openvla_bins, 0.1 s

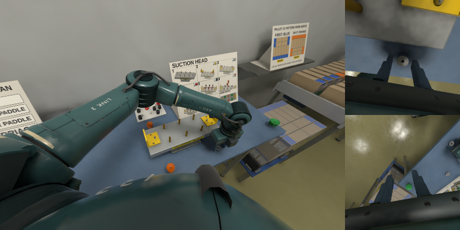R 461 8 252, 0 70 72, -97 -19 18, 40. L 205 141 511, 0 70 72, 95 -22 21, 40. Base. Head 15 46. Camera 1339, 0 -69 -72

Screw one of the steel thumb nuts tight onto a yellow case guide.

128 128 128 128 128 128 93 128 129 129 128 128 128 93 128 128 128 128 128
